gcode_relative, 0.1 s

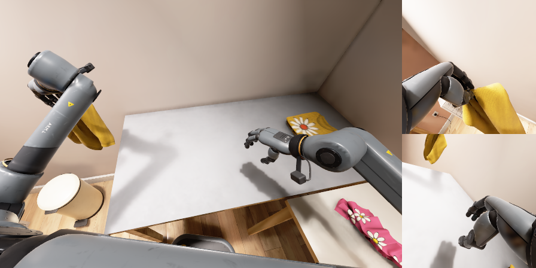R 422 -152 965, 15 14 -98, 73 66 20, 52, tips 17 12 123, 27 81 125, 6 81 124, -16 82 121. L 495 534 1066, 10 27 -96, -29 -91 -29, 0, tips 16 -42 121, 24 -57 123, 6 -59 124, -13 -55 121. Base. Camera 126 8 1407, 62 7 -78, 11 -99 0

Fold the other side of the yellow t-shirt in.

T1 G91 G1 X0.0 Y0.0 Z0.0 A0.0 B0.0 C0.0 S52.1
T2 G91 G1 X-1.1 Y5.1 Z-4.8 A0.0 B0.0 C2.3 S0.0
